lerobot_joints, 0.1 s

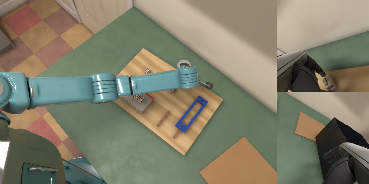R joints 26 3 -32 117 -7 -100 30, 465 -82 917, 0 0 -100, 100 0 0, 96, tips 15 -12 123, 21 106 124, 4 106 125. L joints 54 17 -10 44 -17 -85 80, 597 459 842, 0 -1 -100, -11 -99 1, 23, tips 15 -20 124, 15 -74 126, 6 -43 74. Torso joints 329. Base. Camera 413 34 1655, -1 41 -91, 100 -4 -3
{"right_j1.pos": 25.7, "right_j2.pos": 2.8, "right_j3.pos": -32.1, "right_j4.pos": 116.7, "right_j5.pos": -7.0, "right_j6.pos": -100.1, "right_j7.pos": 30.2, "right_grip.pos": 100, "right_thumb_x.pos": 15.0, "right_thumb_y.pos": -11.9, "right_thumb_z.pos": 123.1, "right_index_x.pos": 21.2, "right_index_y.pos": 105.6, "right_index_z.pos": 124.3, "right_middle_x.pos": 4.0, "right_middle_y.pos": 106.2, "right_middle_z.pos": 125.3, "left_j1.pos": 54.4, "left_j2.pos": 17.1, "left_j3.pos": -10.2, "left_j4.pos": 44.5, "left_j5.pos": -16.8, "left_j6.pos": -84.9, "left_j7.pos": 79.6, "left_grip.pos": 24, "left_thumb_x.pos": 15.1, "left_thumb_y.pos": -20.2, "left_thumb_z.pos": 124.2, "left_index_x.pos": 15.2, "left_index_y.pos": -73.8, "left_index_z.pos": 125.7, "left_middle_x.pos": 5.9, "left_middle_y.pos": -43.4, "left_middle_z.pos": 74.1, "t1.pos": 329.2, "forward.pos": 0.0, "left.pos": 0.0, "turn_left.pos": 0.0}

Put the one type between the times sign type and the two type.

{"right_j1.pos": 25.7, "right_j2.pos": 2.8, "right_j3.pos": -32.0, "right_j4.pos": 116.6, "right_j5.pos": -7.0, "right_j6.pos": -100.1, "right_j7.pos": 30.2, "right_grip.pos": 100, "right_thumb_x.pos": 15.0, "right_thumb_y.pos": -11.9, "right_thumb_z.pos": 123.1, "right_index_x.pos": 21.2, "right_index_y.pos": 105.6, "right_index_z.pos": 124.3, "right_middle_x.pos": 4.0, "right_middle_y.pos": 106.1, "right_middle_z.pos": 125.3, "left_j1.pos": 54.4, "left_j2.pos": 17.0, "left_j3.pos": -10.2, "left_j4.pos": 43.6, "left_j5.pos": -16.9, "left_j6.pos": -84.0, "left_j7.pos": 80.0, "left_grip.pos": 24, "left_thumb_x.pos": 15.1, "left_thumb_y.pos": -20.3, "left_thumb_z.pos": 124.2, "left_index_x.pos": 15.1, "left_index_y.pos": -74.1, "left_index_z.pos": 125.6, "left_middle_x.pos": 6.0, "left_middle_y.pos": -44.0, "left_middle_z.pos": 74.0, "t1.pos": 329.2, "forward.pos": 0.0, "left.pos": 0.0, "turn_left.pos": 0.0}
